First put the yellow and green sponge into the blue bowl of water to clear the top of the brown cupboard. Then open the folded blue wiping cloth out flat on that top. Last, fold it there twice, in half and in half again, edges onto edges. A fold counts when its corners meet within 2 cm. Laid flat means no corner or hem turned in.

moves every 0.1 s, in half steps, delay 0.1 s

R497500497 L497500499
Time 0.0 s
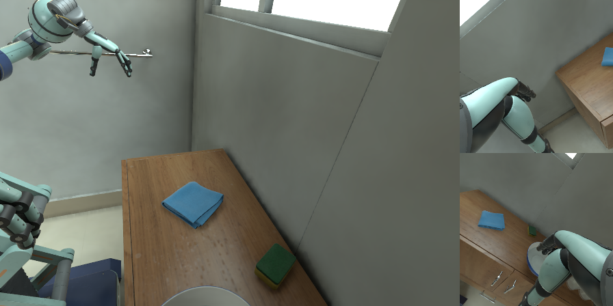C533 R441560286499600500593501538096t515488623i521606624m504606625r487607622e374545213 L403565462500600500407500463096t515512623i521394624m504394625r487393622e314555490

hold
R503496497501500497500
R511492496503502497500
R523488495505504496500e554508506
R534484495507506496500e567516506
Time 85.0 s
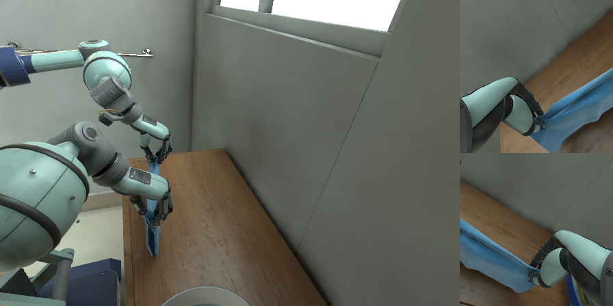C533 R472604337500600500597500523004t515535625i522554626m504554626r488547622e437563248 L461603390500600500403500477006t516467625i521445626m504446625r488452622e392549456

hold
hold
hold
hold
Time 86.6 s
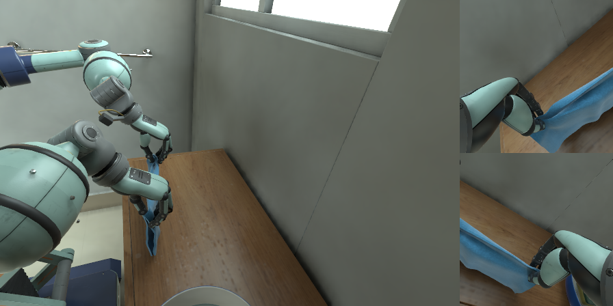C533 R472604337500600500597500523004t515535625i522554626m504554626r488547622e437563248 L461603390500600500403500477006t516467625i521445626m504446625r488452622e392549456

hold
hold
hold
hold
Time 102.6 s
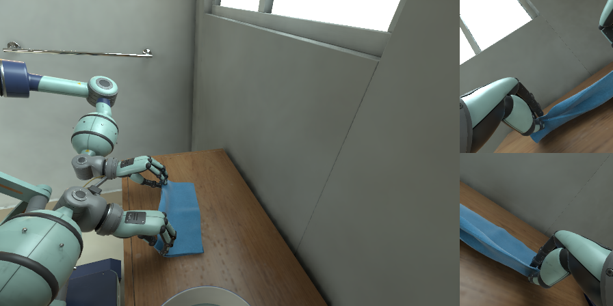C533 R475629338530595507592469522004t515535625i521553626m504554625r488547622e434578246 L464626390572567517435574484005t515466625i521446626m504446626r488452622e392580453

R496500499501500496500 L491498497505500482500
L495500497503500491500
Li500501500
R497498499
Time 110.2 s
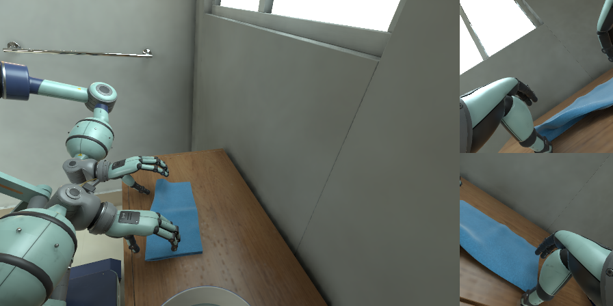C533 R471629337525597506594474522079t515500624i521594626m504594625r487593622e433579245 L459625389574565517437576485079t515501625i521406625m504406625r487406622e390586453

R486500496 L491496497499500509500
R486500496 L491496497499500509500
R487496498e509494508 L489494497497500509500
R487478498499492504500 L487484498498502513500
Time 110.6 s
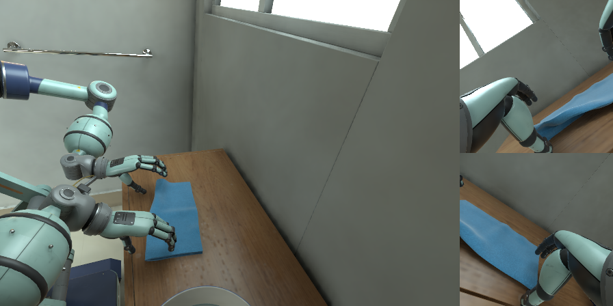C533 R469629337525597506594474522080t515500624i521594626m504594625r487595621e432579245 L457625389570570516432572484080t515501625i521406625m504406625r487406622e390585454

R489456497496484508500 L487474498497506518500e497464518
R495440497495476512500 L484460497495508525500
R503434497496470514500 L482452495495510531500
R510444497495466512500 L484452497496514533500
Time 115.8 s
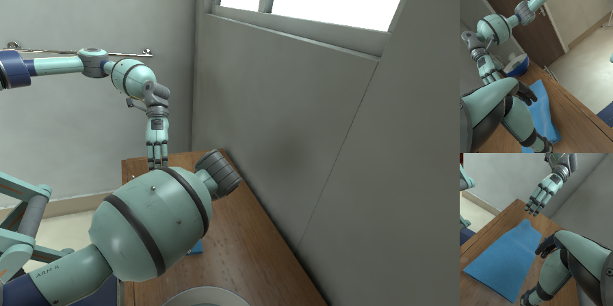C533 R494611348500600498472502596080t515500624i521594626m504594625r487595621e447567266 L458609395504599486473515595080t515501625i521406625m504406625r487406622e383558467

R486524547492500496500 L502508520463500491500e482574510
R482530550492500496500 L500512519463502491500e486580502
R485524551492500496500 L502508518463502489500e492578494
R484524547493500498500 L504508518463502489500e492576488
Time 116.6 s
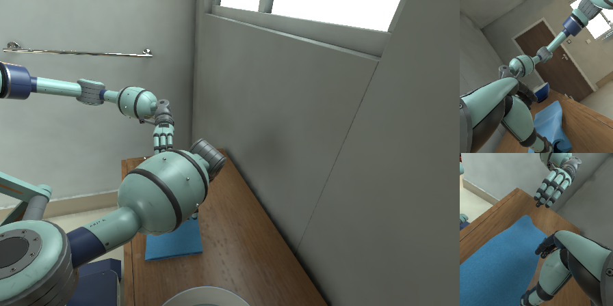C533 R490623366503599486472514595080t515500624i521594626m504594625r487595621e451569282 L461612402516576437481565574080t515501625i521406625m504406625r487406622e372588471

R495528504 L501512510463502491500e513580441
R496524499 L500512506464502493500e518568438
R497518499 L502512506468502491500e524554438
R497512499 L504518501479500494500e528534445
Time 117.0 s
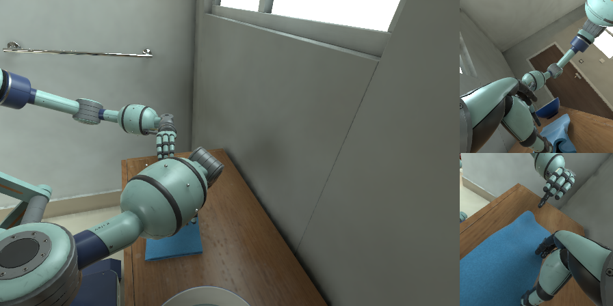C533 R489629367503599487472514595080t515500624i521594626m504594625r487595621e451572283 L462614404519555419487583554080t515501625i521406625m504406625r487406622e371605462

R497512499 L505528496e531516454
R497510499 L505530490
R497510499 L502530487
L499518490
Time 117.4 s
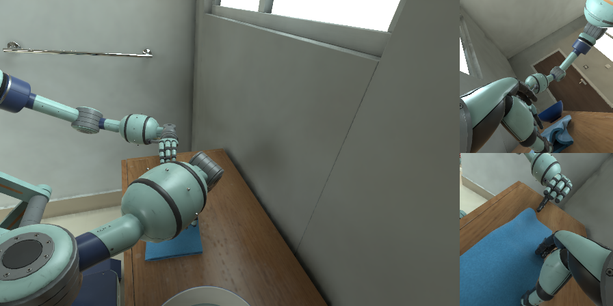C533 R489631367504599487472514595080t515500624i521594626m504594625r487595621e451573283 L464620403520549415489587548080t515501625i521406625m504406625r487406622e372611455

L498504494
hold
R495498497
hold
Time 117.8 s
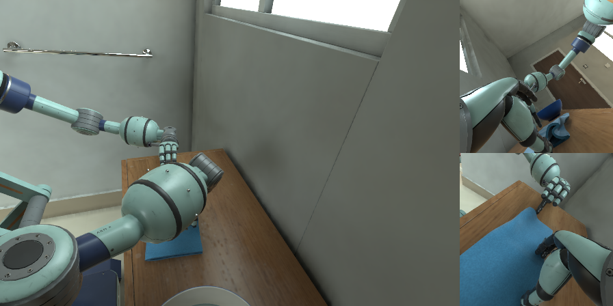C533 R489632367504599487472514595080t515500624i521594626m504594625r487595621e451574284 L464622402520550416489587548080t515501625i521406625m504406625r487406622e373612453

hold
hold
hold
hold
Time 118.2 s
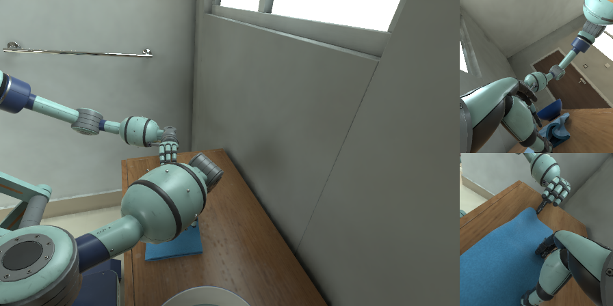C533 R489632367504599487472514595080t515500624i521594626m504594625r487595621e451574283 L464622402520550416488587548080t515501625i521406625m504406625r487406622e373612453

Ri499500499
R497500499 L496498495
R497502499 L498500482
Ri500501500 L499500471
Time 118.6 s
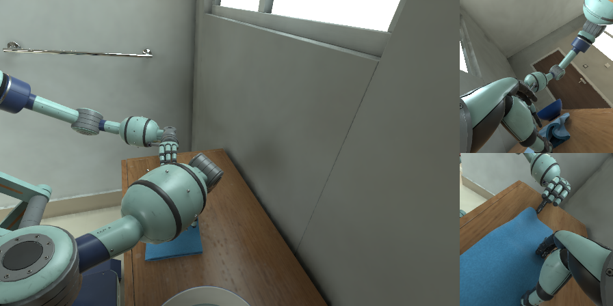C533 R489632367503599487472514595080t515500624i520594625m504594625r487595621e451574283 L464622402520550416488587548080t515501625i521406625m504406625r487406622e373612453

L499500471
L500498475
Ri500500501 L501498477
L501498477
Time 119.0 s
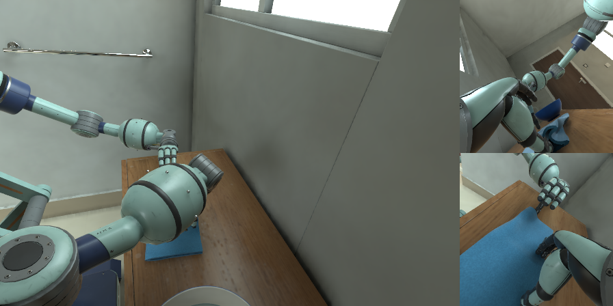C533 R489632367503599487472514595080t515500624i521595625m504594625r487595621e451574283 L465622396520550416488587549080t515501625i521406625m504406625r487406622e374613451

L503498478
L501498479
Ri501501500 L499498477
L495498477
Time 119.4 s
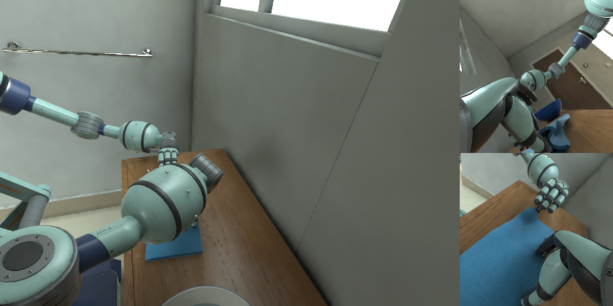C533 R489632367503599487472514595080t515500624i521594626m504594625r487595621e451574283 L466623392520550416488587549080t515501625i521406625m504406625r487406622e375614449

L491498478
L488498481
L482498485e506498498
Ri500500499 L477496488
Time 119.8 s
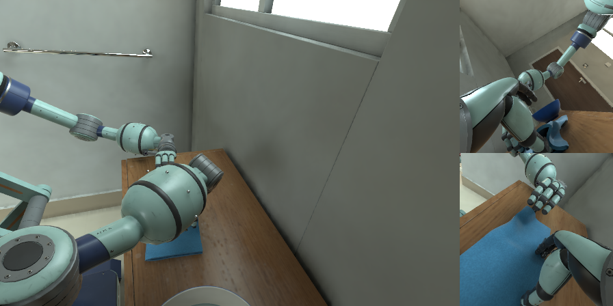C533 R489632367503599487472514595080t515500624i521594626m504595625r487595621e451574283 L465623387520550416488587549080t515501625i521406625m504406625r487406622e374616448

Rm499500501 L477496493
L477498493
L476498491
L476498491
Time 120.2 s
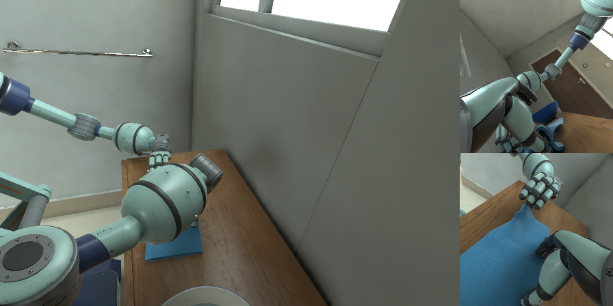C533 R489632367503599487472514595080t515500624i521594625m504594626r487595621e451574283 L461623386520550416488587549080t515501625i521406625m504406625r487406622e370617451

L477498493
L481498493
Rm500499499
hold
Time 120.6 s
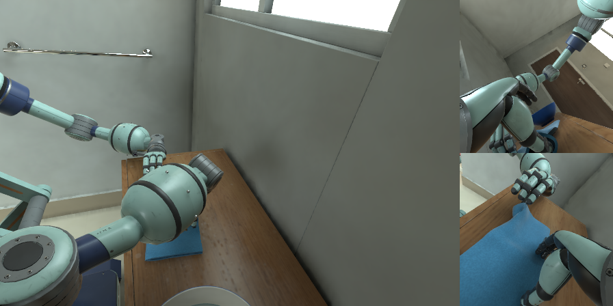C533 R489632367503599487472514595080t515500624i521594625m504594626r487595621e451574283 L457622384520550416488587549080t515501625i521406625m504406625r487406622e367619452

hold
Ri500500501
hold
hold
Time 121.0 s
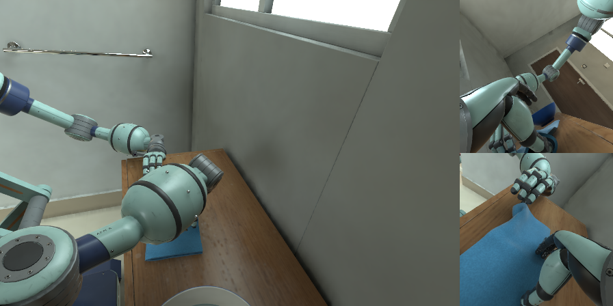C533 R489632367503599487472514595080t515500624i521594625m504594625r487595621e451574283 L457623384520550416488587549080t515501625i521406625m504406625r487406622e367619452

Rm500501500 L509498501497500499500
L523498505496500499500
L528496502496500499500
L525496494497500499500
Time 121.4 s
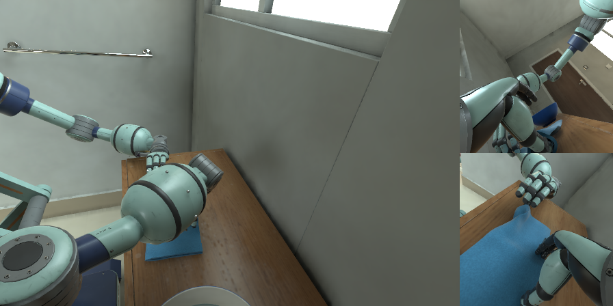C533 R489632367504599487472514595080t515500624i521594626m504594625r487595621e451574283 L460623385520548415489588547080t515501625i521406625m504406625r487406622e369619450

L518496486
L511498482
L507498477
Ri500501499 L505500475500500500500
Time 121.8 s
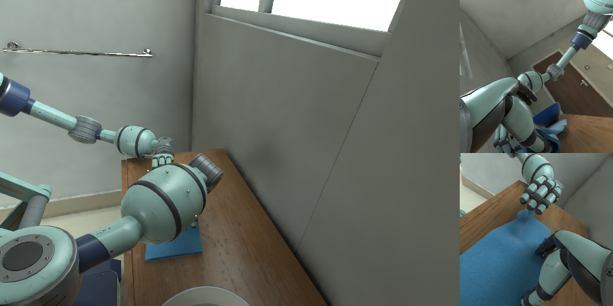C533 R489632367504599487472514595080t515500624i521594626m504594625r487595621e451574283 L464622382520547414489588546080t515501625i521406625m504406625r487406622e373618446

L502500474
L496500476
L489502478e510498491
L483504480e504500494
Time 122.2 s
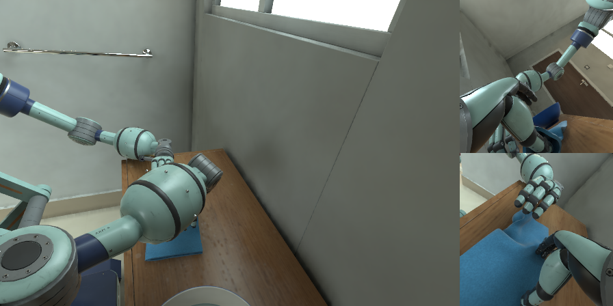C533 R489632367504599487472514595080t515500624i521594625m504595625r487595621e451574283 L465621378520547414490588546080t515501625i521406625m504406625r487406622e375618444

L478504484
L473504488
L472506492
Rm500499501 L475510495
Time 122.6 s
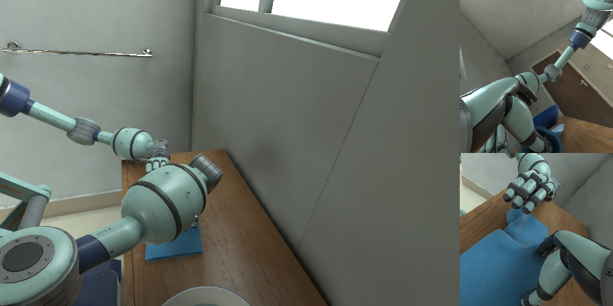C533 R489632367503599487472513595080t515500624i521595625m504595625r487595621e451574283 L462621375521547414490588546080t515501625i521406625m504406625r487406622e372619446

Ri500500501 L482510497
Ri500499501 L487512500
hold
Rm501499500
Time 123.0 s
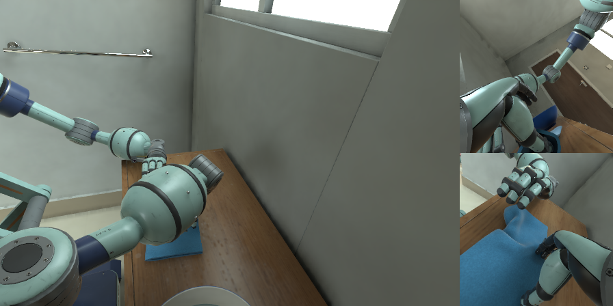C533 R489632367503599487472513595080t515500624i521595626m504595626r487595621e451574283 L460620374521547414490588546080t515501625i521406625m504406625r487406622e370620447

hold
hold
hold
hold
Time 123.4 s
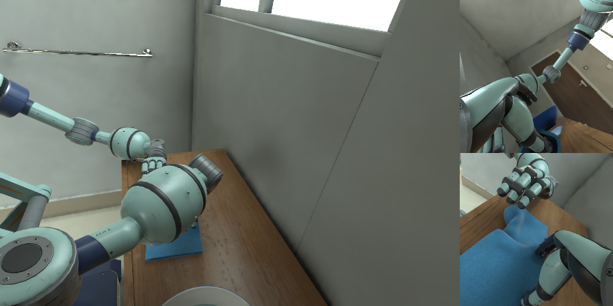C533 R489632367503599487472513595080t515500624i521594626m505594626r487595621e451574283 L460620374521547414491588546080t515501625i521406625m504406625r487406622e370620447

Rm500499499
hold
R496490499 L494512500504500505500
R494470496i500499499m499500500 L495510497513500506500
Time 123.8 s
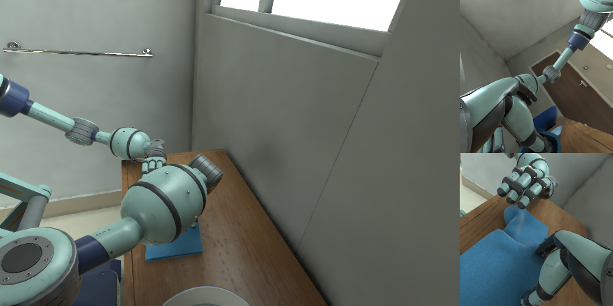C533 R489632367503599487472513595080t515500624i521594626m505594625r487595621e451574283 L460620374521547414490588546080t515501625i521406625m504406625r487406622e370620447

R487456479 L499504496521500506500
R475462447e493480460 L504492492525500505500
R465476417i500501500 L503496489525500505500
R461490403 L501500489523500505500
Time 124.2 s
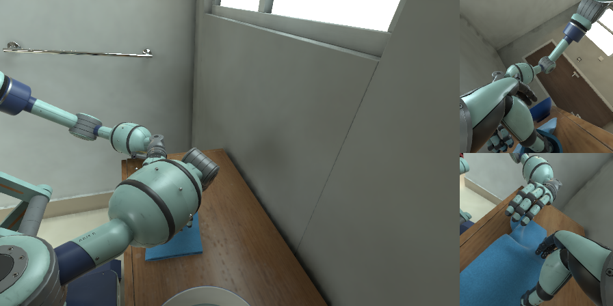C533 R486625359504599486472514595079t515500624i521593625m504594625r487595621e450571276 L460622374518560422486580559080t515501625i521406625m504406625r487406622e372616450

R462498407 L503504495520498504500e527468504
R464502415 L502506499516498503500
R470512434 L500506500509500501500
R481526460 L499506498
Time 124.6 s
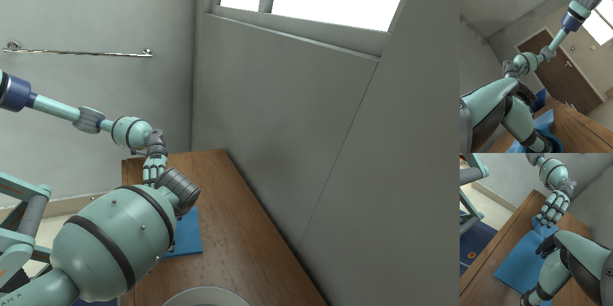C533 R479625341504599487472514595080t515500624i521594625m504594625r487595621e442569257 L461624373516570431484571568080t515501625i521406625m504406625r487406622e375610453

R492534482 L500504500
R496532495 L498504501
R497522499 L498504501
L497504499
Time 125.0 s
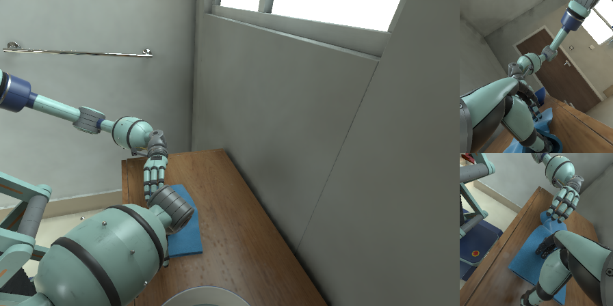C533 R477632337503599487472514595080t515500624i521594625m504594625r487595621e439572253 L461625373516571431484571569079t515500625i521406625m504406625r487406622e376610453

hold
Lt500501499
Rm501501501 Lt500502499
Ri500500501
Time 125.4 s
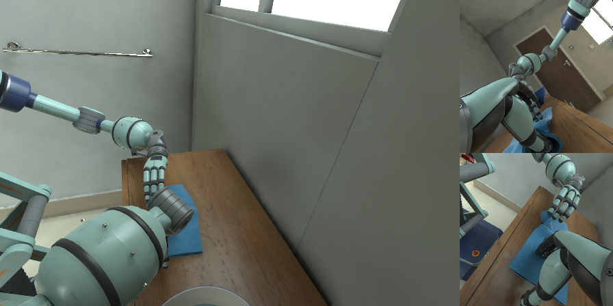C533 R477632337503599487472514595080t515500624i521594625m504594625r487595621e439572253 L461625373516571431484571569078t515499624i521406625m504406625r487406622e376610453

hold
Lt500503500
hold
Lt500503500
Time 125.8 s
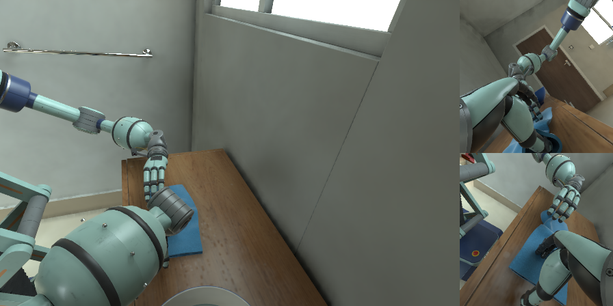C533 R477632337503599487472514595080t515500624i521594626m504594626r487595621e439572253 L461625373516571431484571569079t515500624i521406625m504406625r487406622e376610453

hold
Ri500500499 Lt500504500
hold
Rm500501499
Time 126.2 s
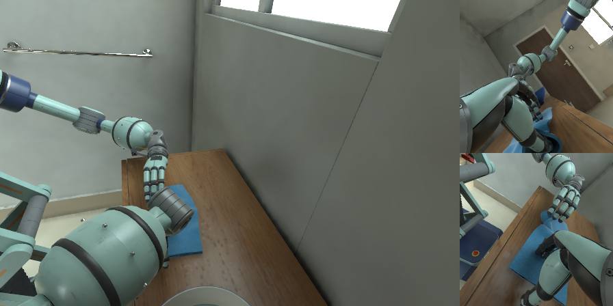C533 R477632337503599487472514595080t515500624i521594625m504594626r487595621e439572253 L461625373516571431484571569079t515500625i521406625m504406625r487406622e376610453

hold
Lt500504499
hold
Lt500505499
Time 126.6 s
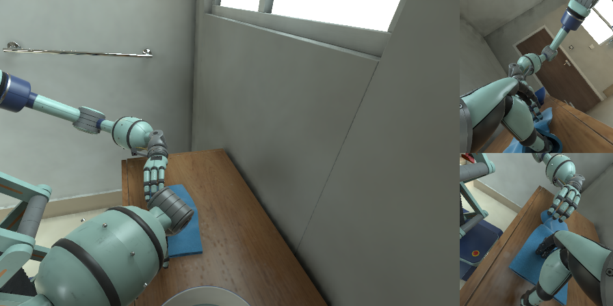C533 R477632337503599487472514595080t515500624i521594625m504595625r487595621e439572253 L461625373516571431484571569079t515500625i521406625m504406625r487406622e376610453

hold
hold
Rm500500501
Ri500500501
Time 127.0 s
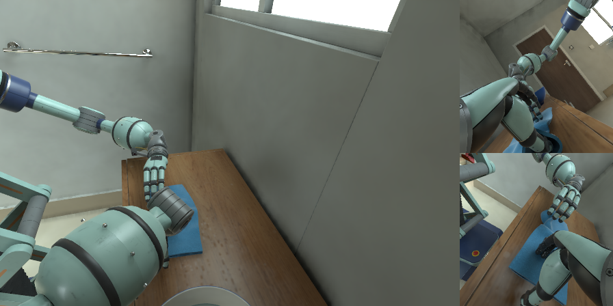C533 R477632337503599487472514595080t515500624i521594625m504595625r487595621e439572253 L461625373516571431484571569079t515500624i521406625m504406625r487406622e376610453

hold
hold
Lt499505499
hold
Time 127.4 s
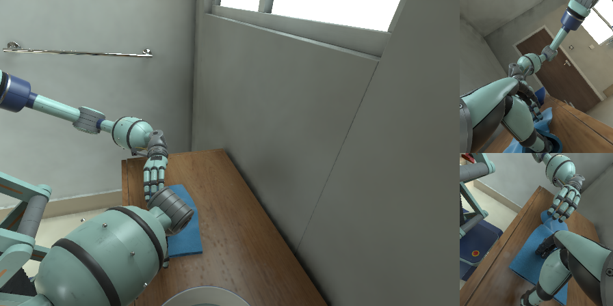C533 R477632337503599487472514595080t515500624i521594626m504594626r487595621e439572253 L461625373516571431484571569079t515500624i521406625m504406625r487406622e376610453

Rm500501500 Lt499506499
Ri501500499
hold
hold
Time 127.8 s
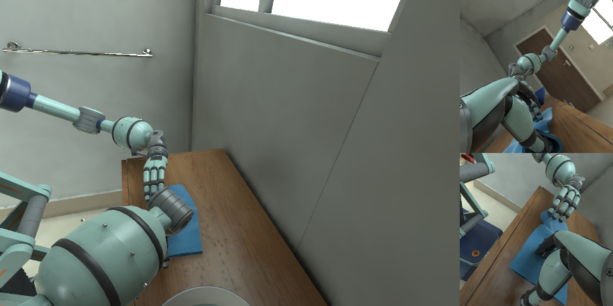C533 R477632337503599487472514595080t515500624i521594625m504594626r487595621e439572253 L461625373516571431484571569079t515500624i521406625m504406625r487406622e376610453

L496502508
L493502517
L490504526t500506499
L487504531
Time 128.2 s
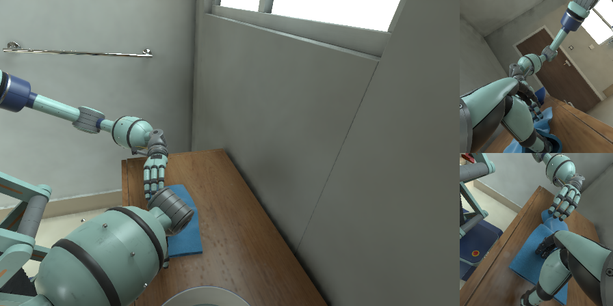C533 R477632337503599487472513595080t515500624i522594625m504594625r487595621e439572253 L461625375516571431484571569080t514500624i521406625m504406625r487406622e375610453

Ri499500501 L486502534
L488502533
L488502529
L490502526
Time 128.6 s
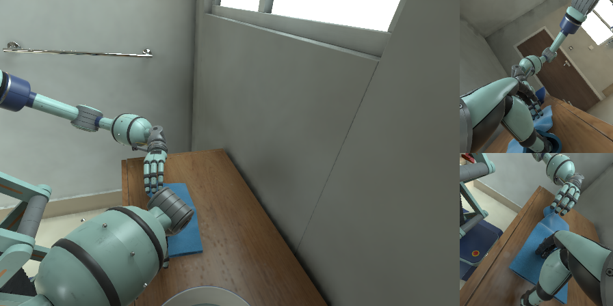C533 R477632337503599487472514595080t515500624i521594626m504595625r487595621e439572253 L459625382516571431484571569079t514500624i521406625m504406625r487406622e372610456

L490502522t501507499e505494503
Ri500500499 L491502518
hold
hold
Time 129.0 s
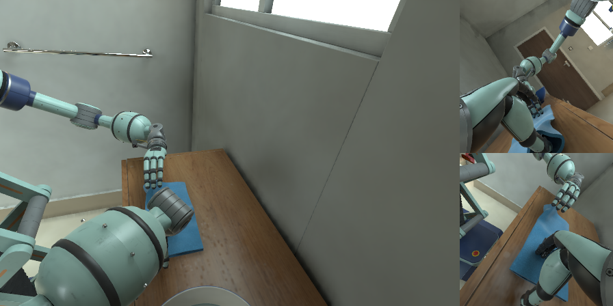C533 R477632337503599487472513595080t515500624i521594625m504595625r487595621e439572253 L457625386516571431484571569079t515500624i521406625m504406625r487406622e370609459

Rm500500499 Lt501507499
hold
hold
Ri500499500
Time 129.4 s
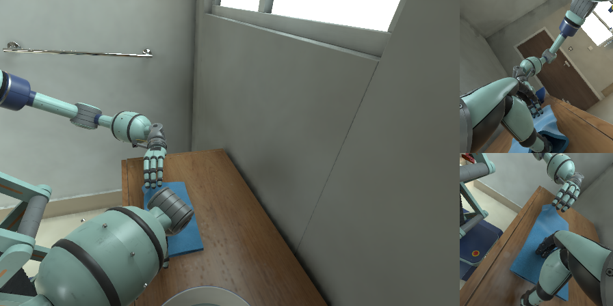C533 R477632337503599487472514595080t515500624i521595625m504595625r487595621e439572253 L457625386516571431484571569079t515500624i521406625m504406625r487406622e369609459

hold
Rm500499501 Lt502508499
Ri500500501
hold
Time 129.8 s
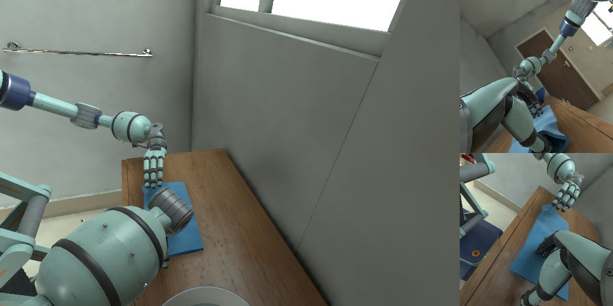C533 R477632337503599487472514595080t515500624i521594625m504595625r487595621e440572253 L457625386516571431484571569079t515500625i521406625m504406625r487406622e369609459

Lt502508498
hold
hold
hold
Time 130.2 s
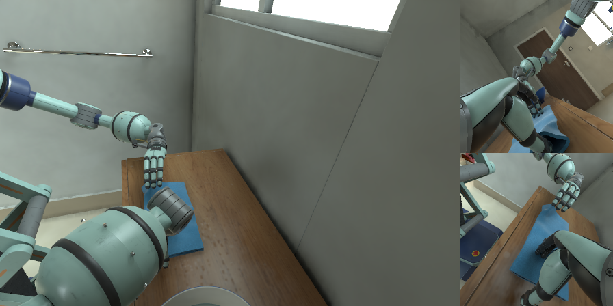C533 R477632337503599487472513595080t515500624i521594626m504595625r487595621e440572253 L457625386516571431484571569080t515501624i521406625m504406625r487406622e369609459

hold
L497494497
Ri501500499m500499500 L496484493t501507499
L488480489
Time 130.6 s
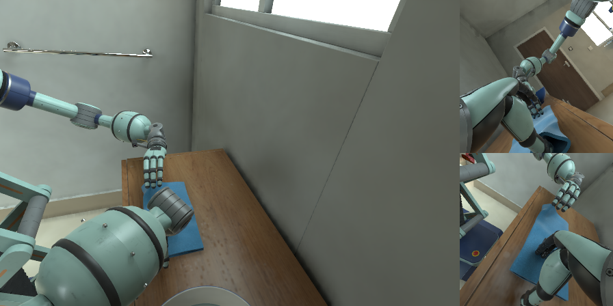C533 R477632337503599487472513595080t515500624i521594626m504595625r487595621e439572253 L457624386516571431484571569083t516504624i521406625m504406625r487406622e369609459

L482480485t500501500
Ri500501500 L476486483t499495501
L472496486t499494501
L474506490t499495501
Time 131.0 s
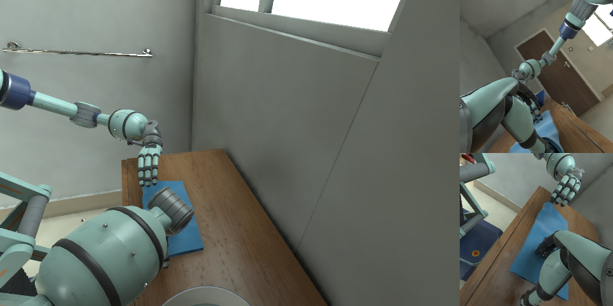C533 R477632337503599487472514595080t515500624i522594625m504594625r487595621e439572253 L454621383516571431484571569084t516505624i521406625m504406625r487406622e368609461

L479510492
Ri499500500 L483510499
L485508505t500499500
L487502517
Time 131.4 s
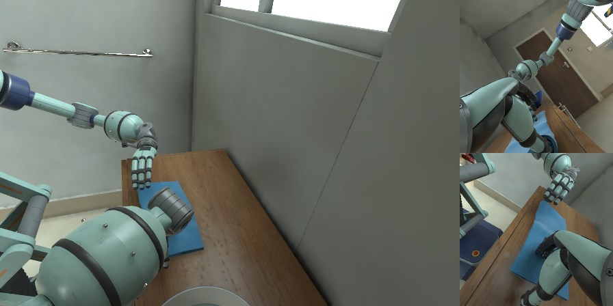C533 R477632337503599487472514595080t515500624i521594625m504594625r487595621e439572253 L450623382516571431484571569080t515501624i521406625m504406625r487406622e365611462

L486498530
L488494540e497490511
L489492545
L500490544
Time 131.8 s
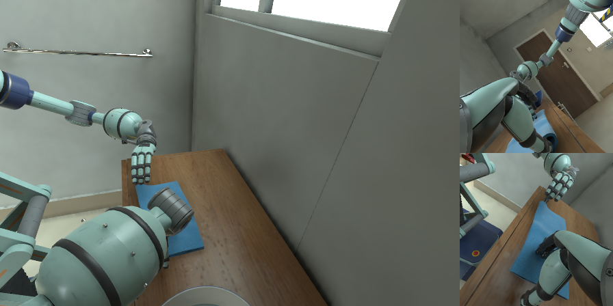C533 R477632337503599487472514595080t515500624i521594625m504594625r487595621e439572253 L448623389516571431484571569080t515500624i521406625m504406625r487406622e361610465

L513488540501500502500
L533486536505500503500
Rm500499501 L548484531507500502500
Ri501500501 L545486521507500502500
